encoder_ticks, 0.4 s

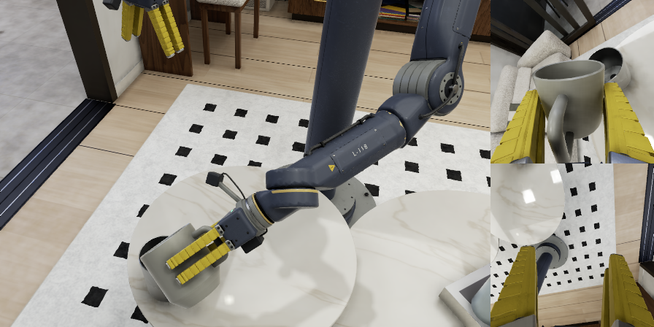R joints 71 35 -84 104 109 -108 91, 558 -161 904, 0 0 -100, 20 -98 0, 110. L joints 29 19 -24 59 66 -35 108, 783 242 707, 74 -37 -56, -67 -44 -59, 98. Camera 974 606 1325, -50 -53 -68, -74 68 1
2861,2451,1094,3236,3287,816,3085,110,2383,2264,1771,2715,2794,1651,3276,98

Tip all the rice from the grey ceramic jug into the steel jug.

2861,2451,1093,3236,3287,816,3086,110,2341,2243,1808,2751,2677,1741,3289,89
